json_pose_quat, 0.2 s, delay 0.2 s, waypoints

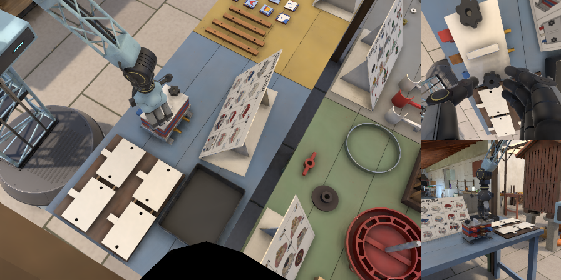R 684 181 155, 0 0 -100, 91 -41 0, 52, tips 0 -38 176, 30 36 178, 0 37 178, -30 37 178. Base. Camera 1105 -264 1222, -16 38 -91, 89 45 3
{"arm": {"position": [0.684, 0.181, 0.155], "rotation": [0.000, -0.841, -0.541, 0.000], "gripper": 0.052, "thumb": [0.000, -0.038, 0.176], "index": [0.030, 0.036, 0.178], "middle": [0.000, 0.037, 0.178], "ring": [-0.030, 0.037, 0.178]}, "base": [0.000, 0.000, 0.000]}

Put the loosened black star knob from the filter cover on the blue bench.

{"arm": {"position": [0.684, 0.181, 0.154], "rotation": [0.002, -0.991, -0.136, 0.000], "thumb": [0.000, -0.039, 0.176], "index": [0.030, 0.037, 0.178], "middle": [0.000, 0.038, 0.178]}}
